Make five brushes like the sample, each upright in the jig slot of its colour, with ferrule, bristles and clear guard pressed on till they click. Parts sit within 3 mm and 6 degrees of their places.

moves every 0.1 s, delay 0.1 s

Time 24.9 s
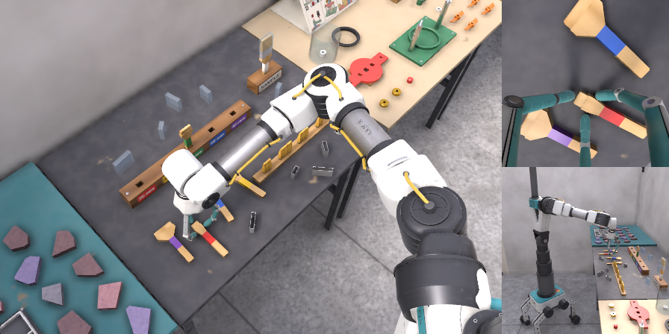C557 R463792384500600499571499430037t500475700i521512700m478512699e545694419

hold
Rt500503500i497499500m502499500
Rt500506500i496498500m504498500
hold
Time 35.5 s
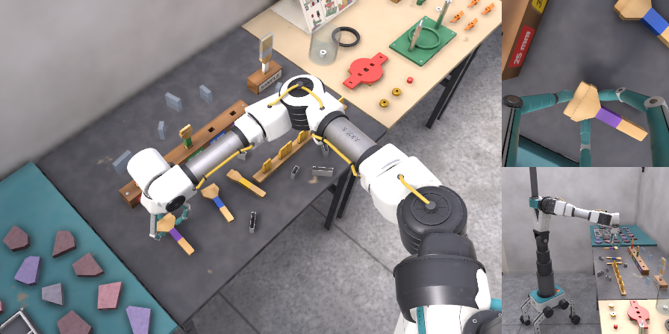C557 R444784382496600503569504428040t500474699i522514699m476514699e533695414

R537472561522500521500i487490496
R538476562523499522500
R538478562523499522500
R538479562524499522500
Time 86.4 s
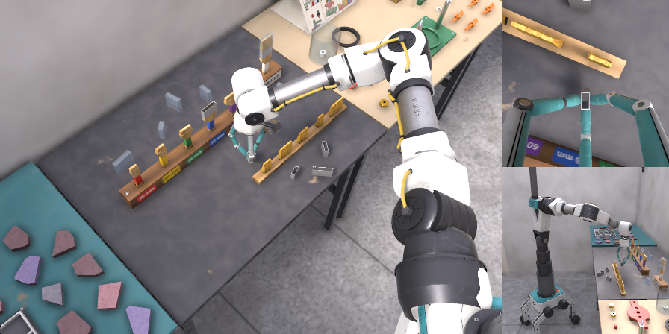C557 R500786441499600501421500438009t500488699i510506699m492505698e584676427

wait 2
R492484496500497500500
R482470492500493500500
R463460485500485500500
R449459479500477500500i494493497m503498499
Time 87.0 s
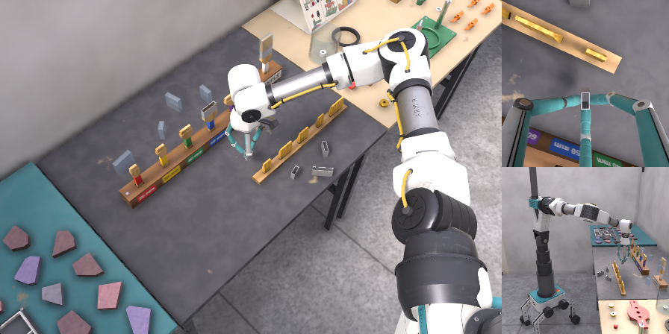C557 R497781440499600500424500435009t500488699i510506699m492505698e583676427

R436463476500472500500e452542497
R430466474500469500500e441545492
R428469474501468500500
R429472474501468500500
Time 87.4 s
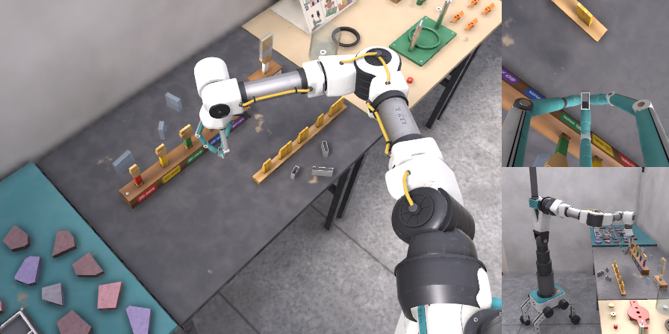C557 R476769433499600500448499415009t500488699i510506699m492505698e571688426

R431473474501469500500m502499500
R431473473501469500500
R430470472501469500500
R429470472501468500500
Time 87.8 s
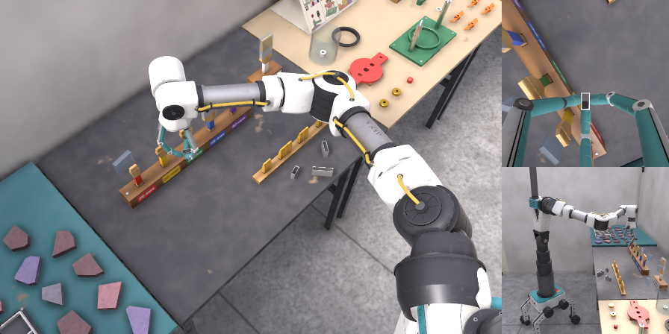C557 R452761424499600499481499402009t500488699i510506699m492505699e547698419

R431471473500469501500
R434475474500471501500
R446487479501477501500
R459498483502483501500
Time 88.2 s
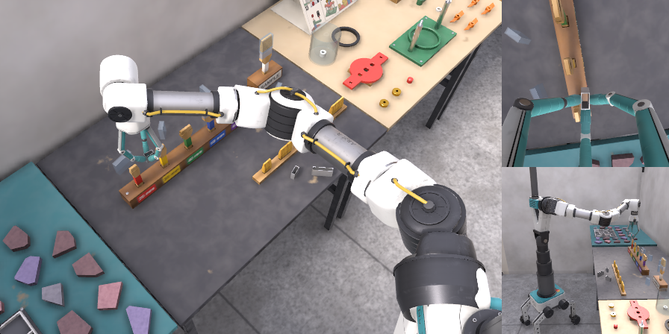C557 R429753416500600498515498401009t500488699i510506699m492505699e523698406

R476503490502490501500
R489502495501495501500t500504499i495495498m501499500
hold
hold
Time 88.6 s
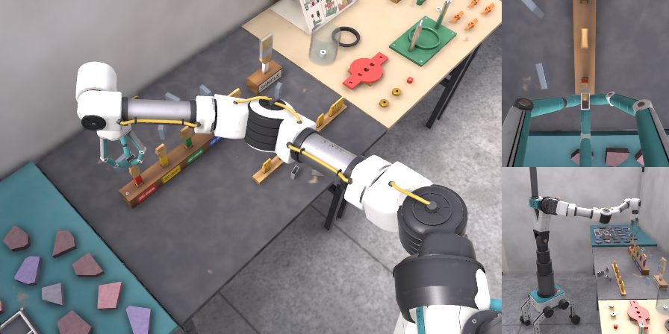C557 R421753413500600499527499404010t500488699i510506699m491505699e512695397

Rt500505498i494494497
hold
R501499498500499500500
R500499498t500504499i496494498
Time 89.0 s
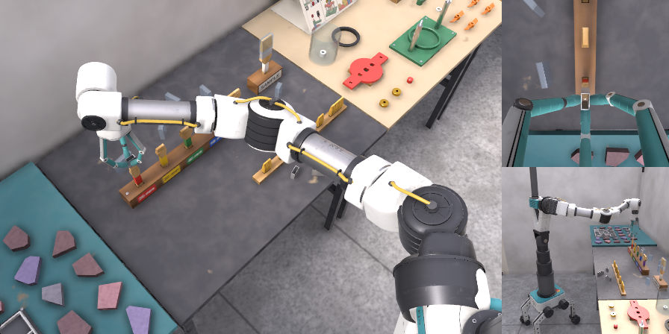C557 R420753413499600499527500404010t500488699i510506699m491505699e512696397

R500501498499498499500
R500503498
R501505498
R501506498
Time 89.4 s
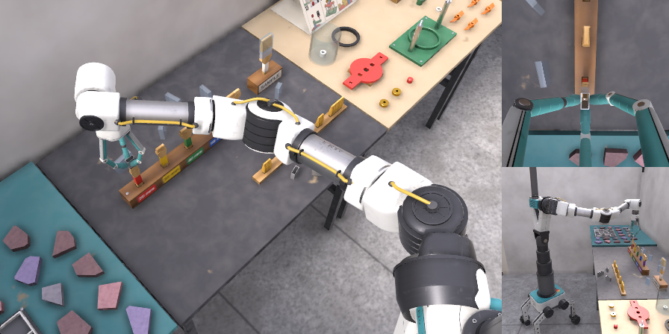C557 R420754412500600498529498404010t500487699i510506699m491505699e511695396

R502506499
R502506499
R501505499
hold
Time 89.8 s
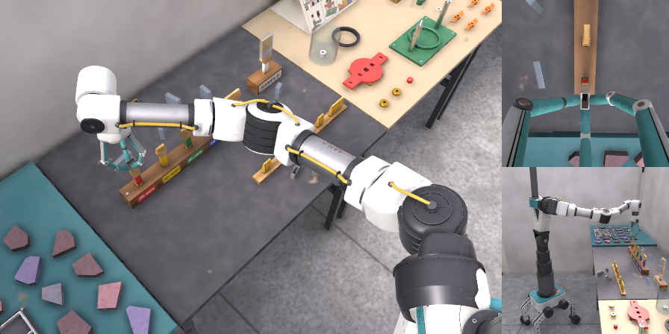C557 R420757412500600498529498404010t500487699i510506699m491505699e511696396

hold
hold
R502498498
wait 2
R502500498t500507498i493493497m504498498
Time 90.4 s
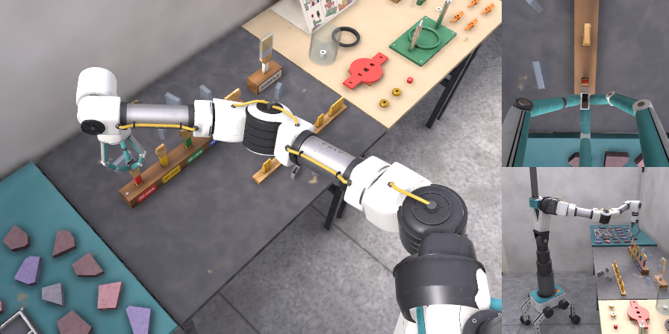C557 R420758412500600498529498404010t500487699i510506699m491505699e511697396

R502502498t500511497i488490495m510494496
R501504498t500515495i483487492m515491493
R501506499
R501507499t501515495i482486492
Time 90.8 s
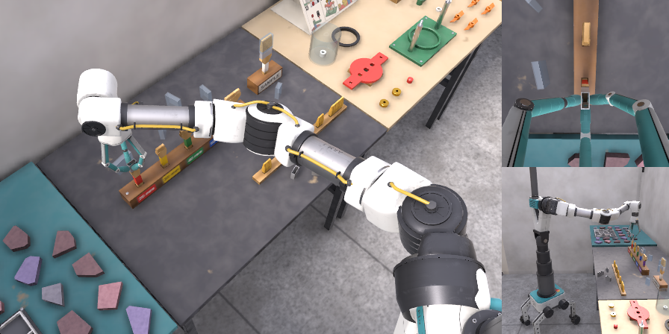C557 R420759412500600498529498404007t500488699i510505699m493504698e511697396

R502508499t501515494i482486491
Rt501517493i480484490m516490492
R501506498t501519493i477483489m519489491
R501501498t501520493i476482488m520488491e498497499
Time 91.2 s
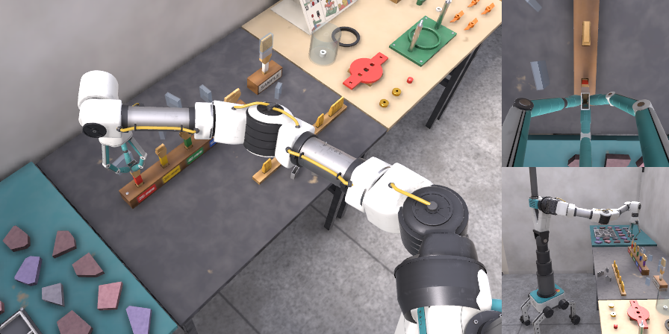C557 R420760412500600499529499404007t500489698i509505699m494504698e511698396

R501496498t501520493
R501493499t501519493i476481488
R501491499t501520492
R501491499
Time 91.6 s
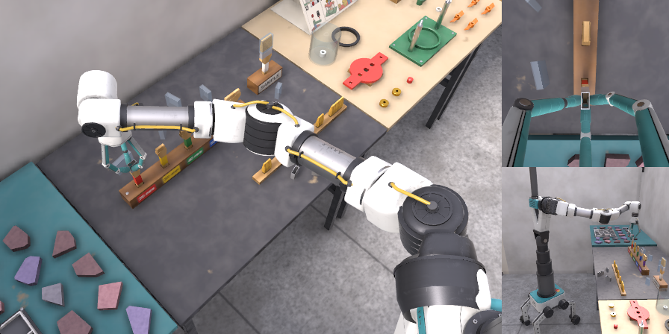C557 R420759412501600498529498404006t500489698i509505699m494504698e511697396

hold
hold
hold
hold
hold
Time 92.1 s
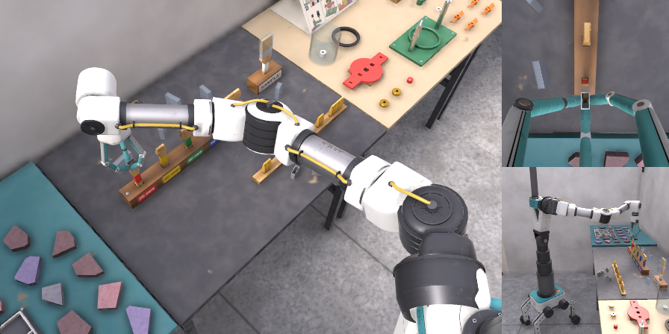C557 R420758412500600498529498404006t500489698i509505699m494504698e511696396

R502498498
Rt501520493i476480487m519488491
R502498498
R502498498
hold
Rt501521492m518489491
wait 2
R502502498t501520492
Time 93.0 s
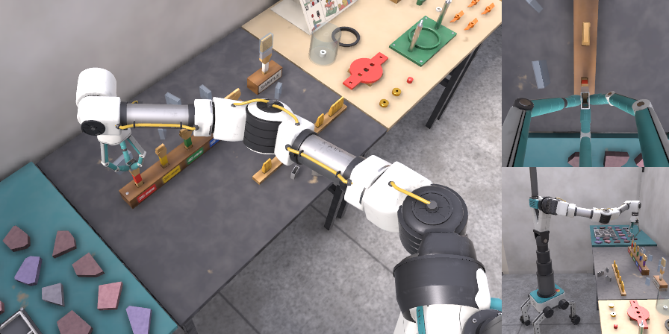C557 R420758412500600498529498404006t500489699i510505699m494504698e511696396

R502505498t501515495i481485491m513492494
R501505498t500505498i494495497m505497498
Rt500499500i501500500m499500500
Rt500499500i501501500m499501500
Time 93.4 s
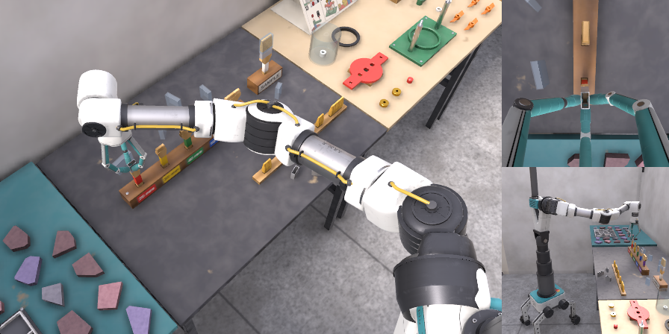C557 R420759412500600498529498404008t500488699i510505699m494504698e511697396

Rt500499500i501501500m498501500
Rt500498500i501501500m498501500
R502499499t500494500i505502500m494503500
Rt500491500i508504500m490505500
Rt500494501i506504500m491505501
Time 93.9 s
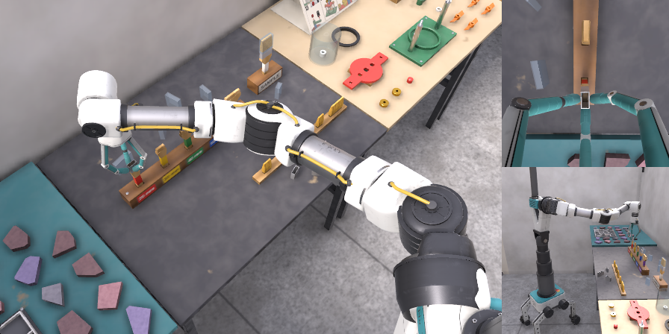C557 R420759412500600498529498404015t500484699i513507699m490506699e511697396

hold
R502495499500501500500t500498500i502502500m496502501
R506481499500505500500
R511466501500512500500m498501500
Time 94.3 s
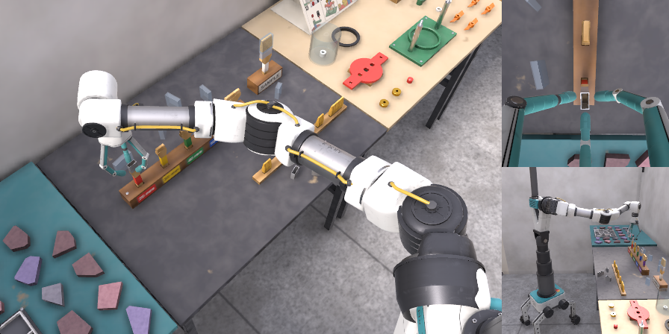C557 R420759412500600498529498404031t500478700i519511699m481511699e511697396

R525461503500521500500
R538466504500530500500
R549478506500536500500
R555487507500538500500
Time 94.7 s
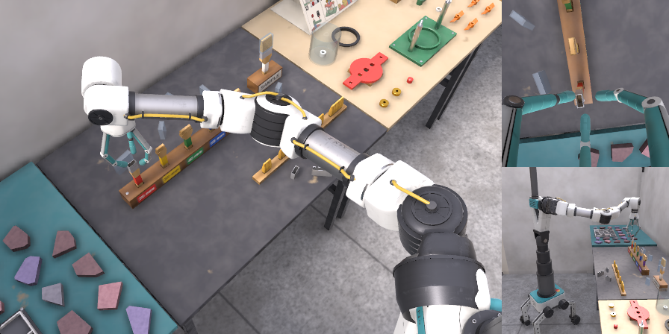C557 R426749413500600499509499400035t500476699i520512699m479512700e517695402

R557495508500539499500e553504533
R558501509500539499500
R558505508499539499500
R558508507499539499500
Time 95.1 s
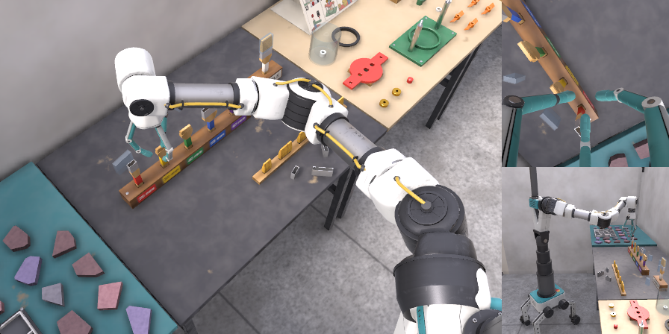C557 R444747417499600500466499406035t500476699i521512699m479512700e534697414

R558510506499539499500
R558512505499539499500
R558513506500539499500
R558514506500539499500
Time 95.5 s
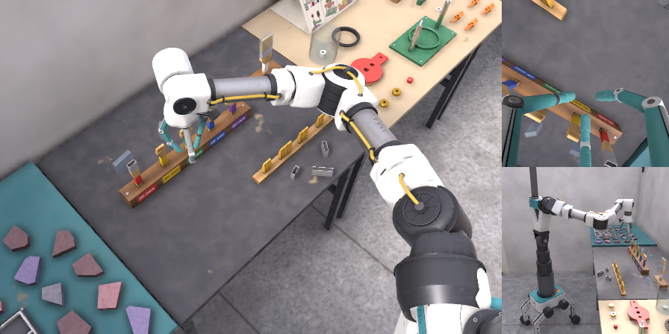C557 R463751419499600500429499429035t500476699i521512699m479512700e554695422

R558515506500539500500
R557516506499539500500
R557515506499539500500
R556515506499539499500
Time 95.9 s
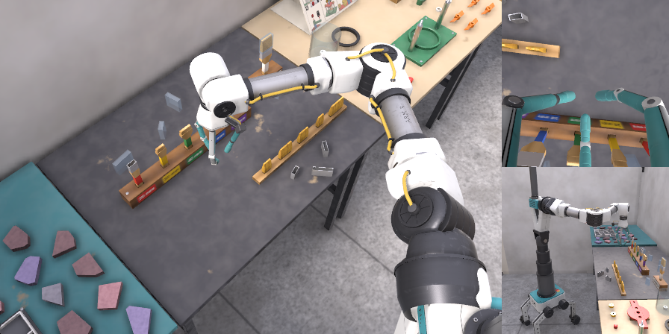C557 R480755422499600501408499461035t500476699i521512699m479512700e574683427

R556514507500539499500
R556515507500539500500e541454492
R556515508500540500500e539456489
R556515508500540500500
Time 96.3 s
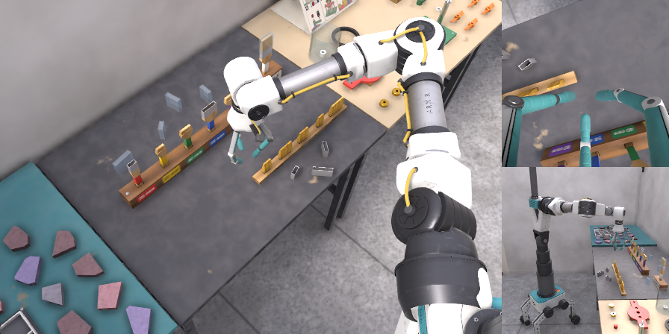C557 R501761424500600501401500510035t500476699i521512699m479512700e590667426

R557515508499539500500
R556515508500539500500
R556516507500539500500
R554520506500538500500
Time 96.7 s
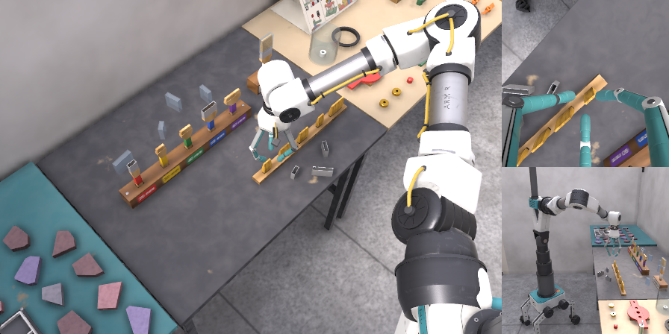C557 R519767427500600501415500553035t500476699i521512699m479512700e601653421

R545526504500533500500
R534529502500527500500
R520523500500517500500
hold
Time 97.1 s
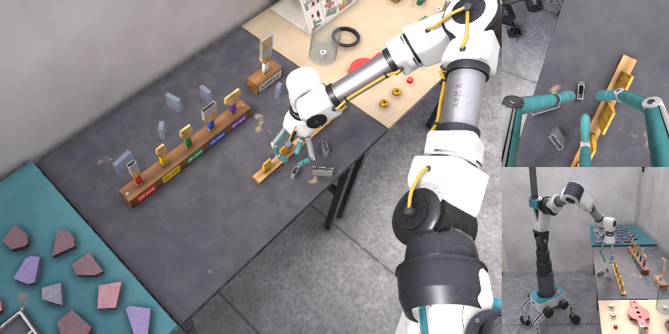C557 R533774429500600501439500579035t500476699i521512699m479512700e606646417

hold
R501500499
hold
hold
hold
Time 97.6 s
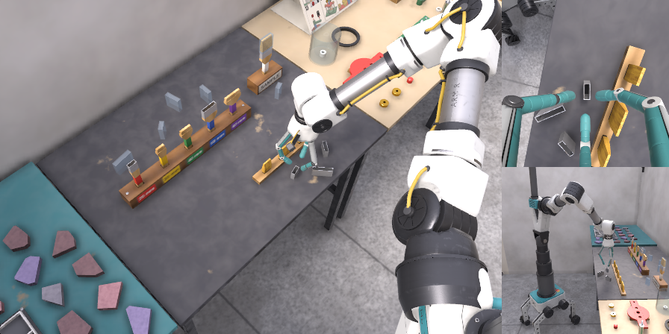C557 R536778429500600501448500585035t500476699i521512699m479512700e606646418

hold
R499499499
hold
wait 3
R500508500500501500500
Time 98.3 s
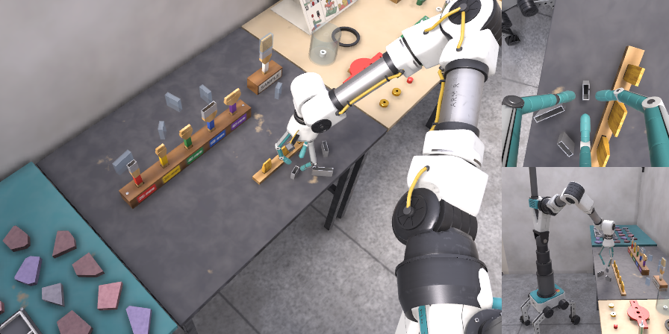C557 R536779429500600501448500585035t500476699i521512699m479512700e606646418

R500517500
R501522500501501499500
R501521499
R501518499
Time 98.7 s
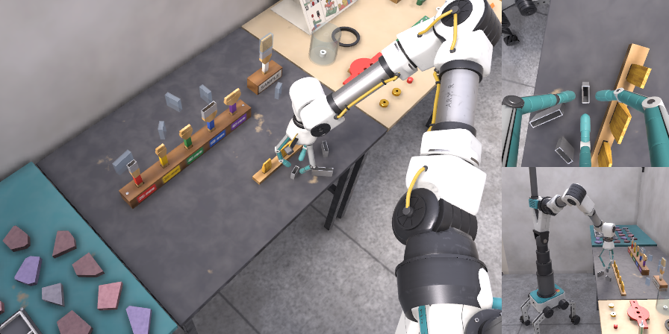C557 R536784429501600501448500586035t500476699i521512699m479512700e604649419

R501514499
R501512499
R500509499t500502500i498499500m503499500
Rt500504500i496497500m504498500
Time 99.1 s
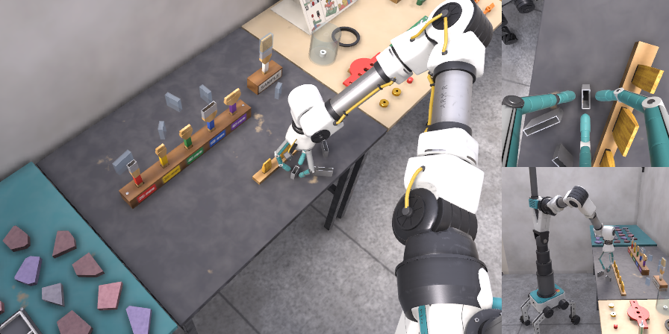C557 R536789430501600501449500586035t500476699i520512699m479512700e601652421

Rm504498500
Rt500504500i496498500m504497500
R501499498t500504500i496498500m504497500
Rt500504500i496498500m504497500
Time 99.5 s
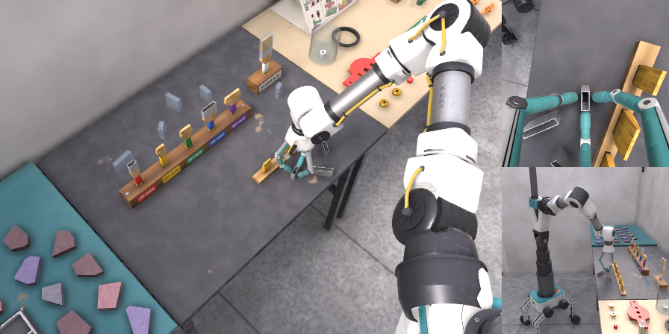C557 R536790430501600501449499586024t500481699i516509699m485509699e601653421

Rt500504500i496498500m504498500
Rt500504500i496498500m504498500
Rt500504500i496498500m504498500
Rt500504500i496497500m504498500
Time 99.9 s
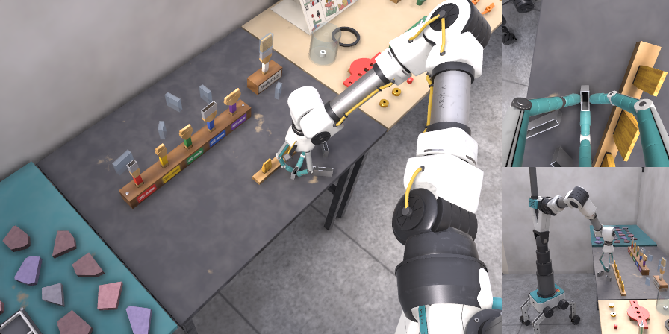C557 R536790429501600501449499586014t500486699i511507700m489506700e601653421

Rt500501500i497498499m503498499
R501497499t500504498i494496497m506496497
R500495499
R500489499
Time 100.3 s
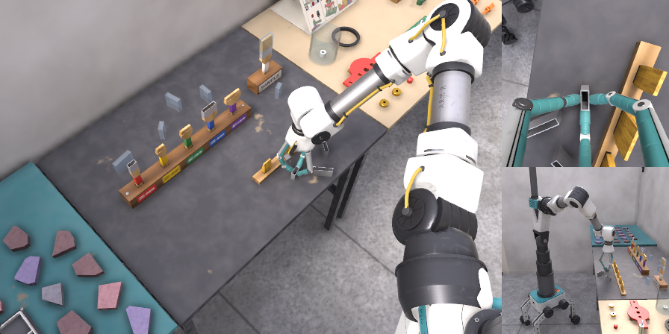C557 R536790429501600501449499586011t500487699i510506699m490505699e601653421

R499482500m505498498e507496497
R493471501500501500500m506498498
R483462502
R465458502500503500500i494496498m506497498
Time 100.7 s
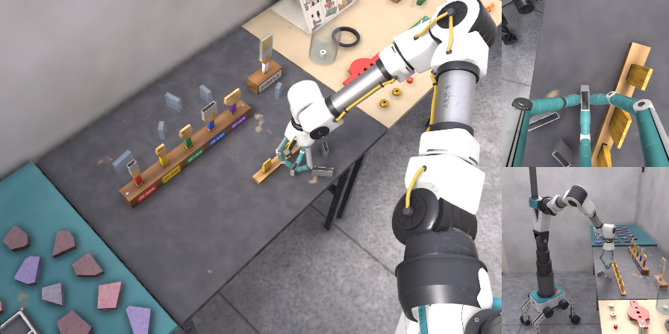C557 R535784430501600501449499586011t500487699i510506699m491505699e603651420

R448458502500504500500t500504499
R435462501499506500500
R427465501499506500500
R425467500500506500500
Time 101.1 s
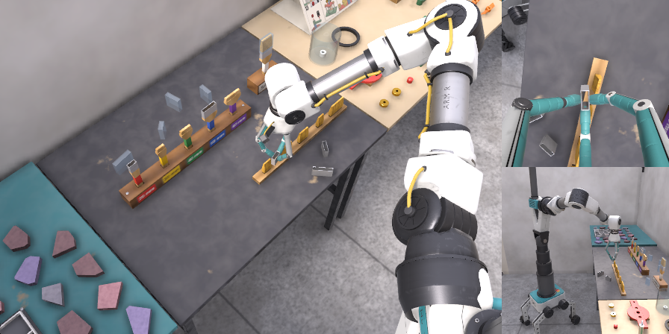C557 R518771431501600501453500588011t500487699i510506699m491505699e600654422

R424468499500506500500
R424467498500506500500
R425466498500507500500
R425467498500507500500e431564497
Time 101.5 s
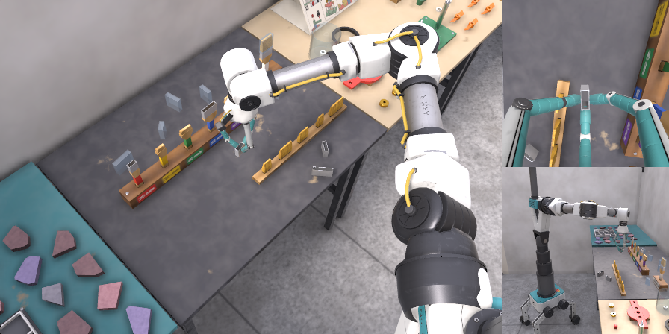C557 R493761431501600500459500591010t500487699i510506699m491505699e586672427

R426468499501507501500e424556490
R425472499501506501500e418545483
R425476498501506500500e414533476
R425485498501506500500
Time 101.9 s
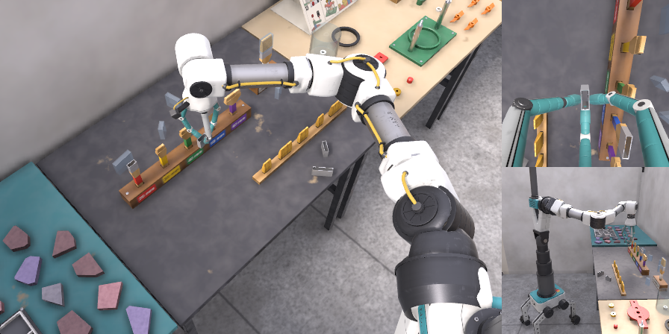C557 R468751431501600499466501594010t500487699i510506699m491505699e562691424

R429494498501505500500
R443506498502504500500
R459514498502503501500
R477513499502502501500
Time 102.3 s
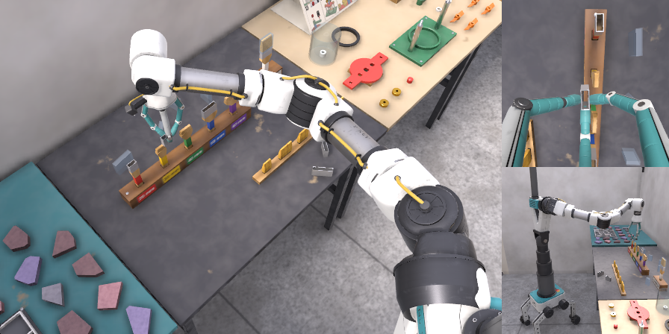C557 R445750430502600499472501596010t500487699i510506699m491505699e535697414

hold
hold
hold
hold
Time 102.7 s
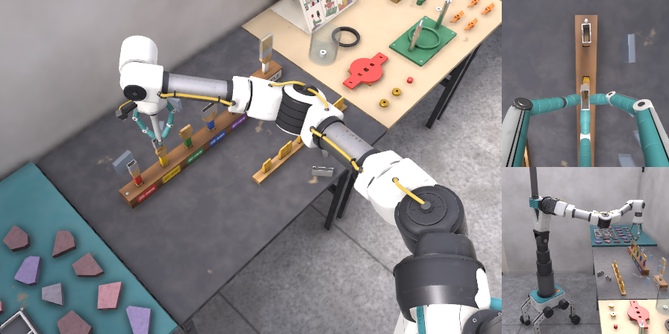C557 R441753430501600500473500596010t500487699i510506699m491505699e529699410

hold
hold
hold
R502498499i494495497m504497498
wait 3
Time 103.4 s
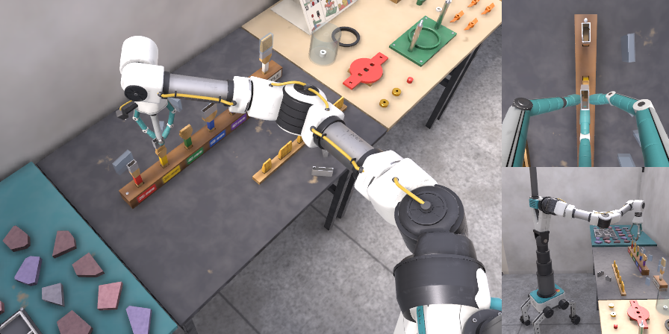C557 R441753431501600500473500596010t500487699i510506699m491504699e530699411

R501499500499500500500
R501500501498500501500
R501502501
R502504500
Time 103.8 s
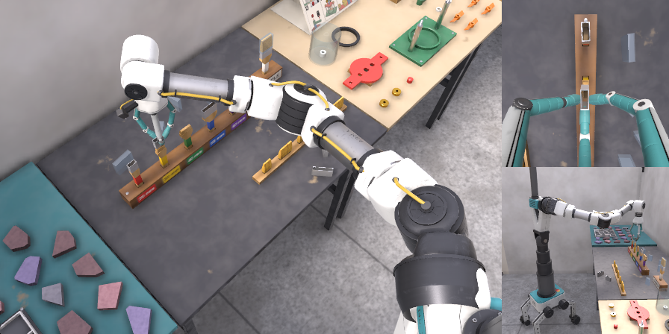C557 R441753431501600499473501596010t500487699i510506699m491504699e529699411

R502506498
R501506498
R501506498
R501506498
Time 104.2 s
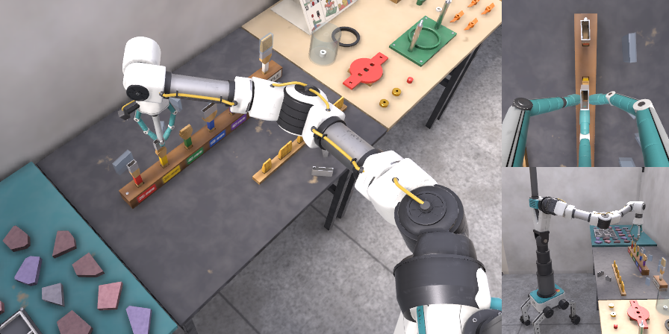C557 R441756431500600499473501596010t500487699i510506699m491504699e530700411

Rt500505499m504499499
hold
hold
hold
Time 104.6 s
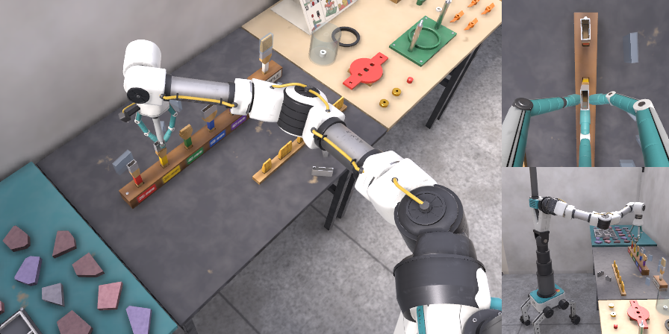C557 R441757431500600499473501596010t500487699i510506699m491505699e530700411

R501500499t500509496i488491495m511494496
R501501498t500516493i480486490m519489491
R501504498t500519492i476484488m523487489
R501506498
